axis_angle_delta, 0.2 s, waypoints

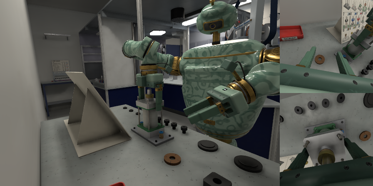R 499 -83 974, 1 0 -100, 13 99 0, 94. L 532 111 985, 60 -67 -44, -74 -67 0, 57. Base. Camera 893 317 1125, -64 -74 -18, -75 66 -5

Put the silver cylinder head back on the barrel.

right position: 0.0 0.0 -0.1; rotation: 0.85 0.52 0.13 0.1; gripper: 9.4
left position: 0.0 0.0 0.0
base: 0.0 0.0 0.0
